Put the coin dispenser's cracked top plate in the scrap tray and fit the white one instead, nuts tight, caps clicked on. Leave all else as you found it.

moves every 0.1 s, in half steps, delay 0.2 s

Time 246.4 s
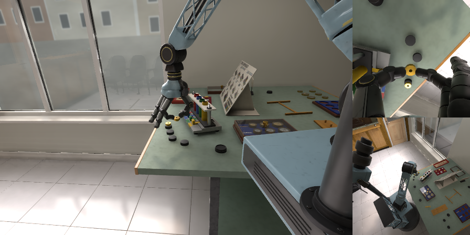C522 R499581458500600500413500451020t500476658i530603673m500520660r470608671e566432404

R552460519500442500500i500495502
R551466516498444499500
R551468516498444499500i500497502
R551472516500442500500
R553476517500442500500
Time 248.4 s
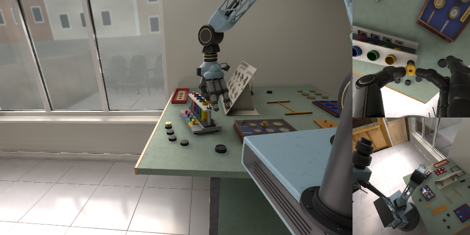C522 R535571470500600500533500405020t500476658i530595677m500520660r470602674e600429407

R498504499500536500500
R498504499500536500500
R500504500500536500500
R500504500500536500500
R501504498500536500500
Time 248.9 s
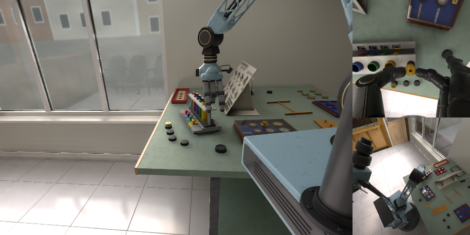C522 R535572471500600500502500400020t500476658i530595677m500520660r470602674e596428406

R501504498500536500500
R498504499500536500500
R498504499500536500500
R500504500500536500500e477496495
R500504500500536500500
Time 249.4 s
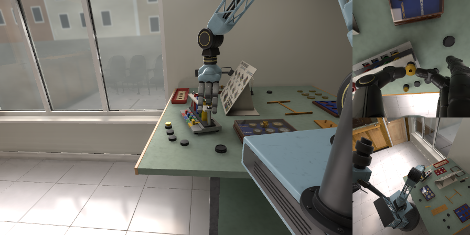C522 R535573470500600500468500405020t500476658i530595677m500520660r470602674e592427404

R499504502500536500500
R500502500500528500500
hold
hold
R500500500500500500500
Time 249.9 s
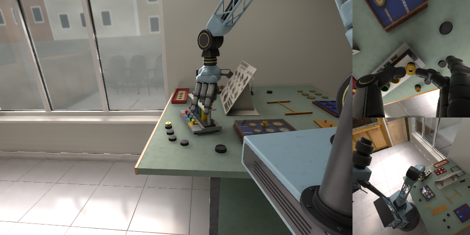C522 R535574470500600500444500417020t500476658i530595677m500520660r470602674e589427403

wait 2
R500502500500512500500
R500504500500528500500
R500502500500554500500
R499502502500580500500
R499502502500594500500
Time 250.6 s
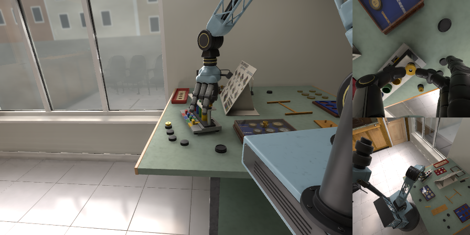C522 R535575470500600500427500432020t500476658i530595677m500520660r470602674e586426403

R499502502500596500500
R499502502500596500500
R499502502500596500500
R501502503500594500500
R501502503500588500500
